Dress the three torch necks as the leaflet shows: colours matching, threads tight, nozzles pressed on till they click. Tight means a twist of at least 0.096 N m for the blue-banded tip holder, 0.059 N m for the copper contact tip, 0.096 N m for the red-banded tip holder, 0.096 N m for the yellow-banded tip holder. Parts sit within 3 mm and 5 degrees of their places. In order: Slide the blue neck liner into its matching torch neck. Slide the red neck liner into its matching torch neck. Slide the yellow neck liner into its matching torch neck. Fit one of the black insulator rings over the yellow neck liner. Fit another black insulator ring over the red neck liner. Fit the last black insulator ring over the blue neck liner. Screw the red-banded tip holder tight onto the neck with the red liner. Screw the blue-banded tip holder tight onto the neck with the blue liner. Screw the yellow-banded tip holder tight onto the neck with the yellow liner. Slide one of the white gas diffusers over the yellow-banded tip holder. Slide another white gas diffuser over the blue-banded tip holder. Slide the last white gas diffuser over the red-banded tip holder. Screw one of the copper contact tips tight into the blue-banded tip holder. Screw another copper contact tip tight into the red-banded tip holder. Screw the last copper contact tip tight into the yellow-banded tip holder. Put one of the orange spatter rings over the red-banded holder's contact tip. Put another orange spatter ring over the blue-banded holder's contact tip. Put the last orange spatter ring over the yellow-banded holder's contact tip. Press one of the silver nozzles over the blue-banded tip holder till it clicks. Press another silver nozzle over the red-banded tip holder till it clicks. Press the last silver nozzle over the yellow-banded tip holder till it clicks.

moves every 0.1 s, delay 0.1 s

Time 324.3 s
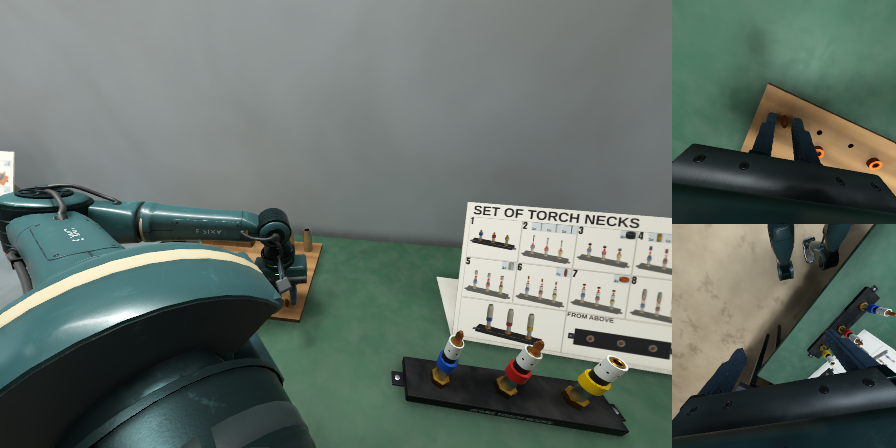C531 R584540240501600500435500576110e617521182 L471617350500600500400500491023e404543321 E550532

hold
L501500500500500500477
hold
hold
hold
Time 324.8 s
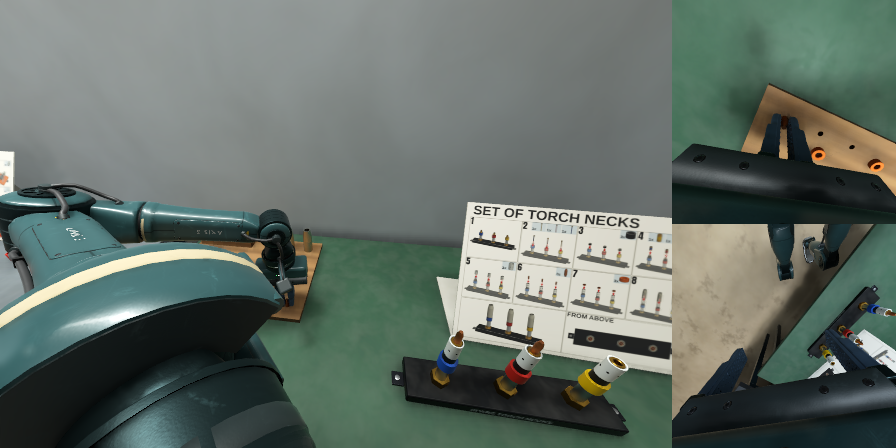C531 R584540240501600500435500576110e617521182 L472617350500600500400500491009e405543321 E550532

L500499500
L500493500
L500486500e497504496
L500479500
L499477500
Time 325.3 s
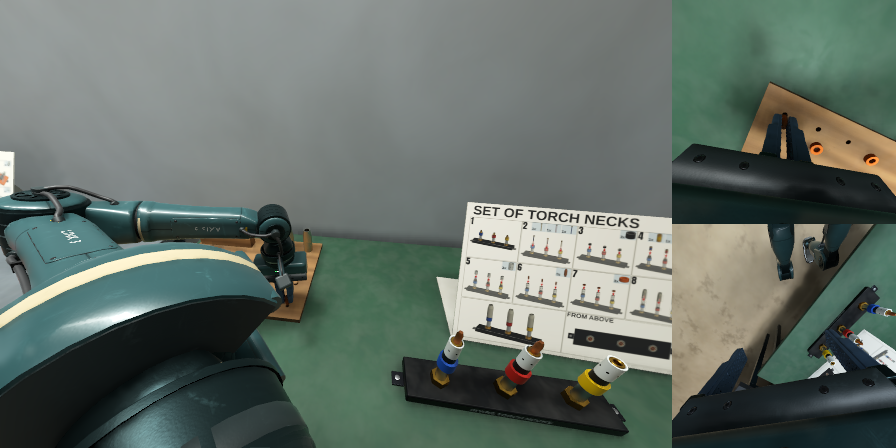C531 R584540240501600500435500576110e617521182 L472614350500600500400500491009e404543321 E550532

L499481500
L500488500
L500494500
hold
hold
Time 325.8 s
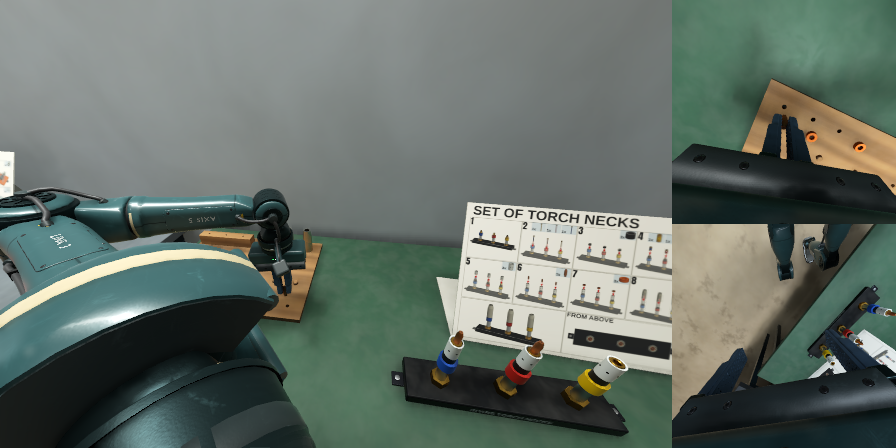C531 R584540240501600500435500576110e617521182 L471606350500600500400500491009e403544319 E550532

hold
L512498497500493500500
L524495492500485500500
L537491488500481500500
L545489485500481500500
L550488483500482500500
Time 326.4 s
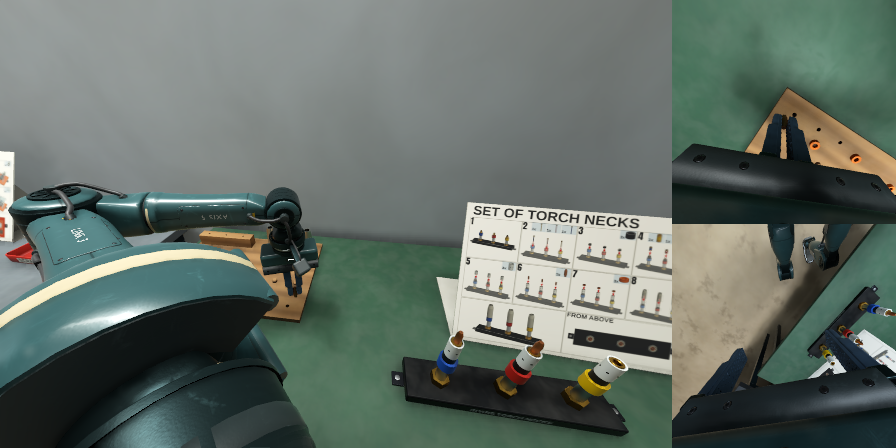C531 R584540240501600500435500576110e617521182 L480604347500600500403500474009e408544326 E550532

L552488482500481500500
L552488483500481500500
L552487483500481500500
Re500500499 L552488483500481500500e558496529
L552488483500481499500
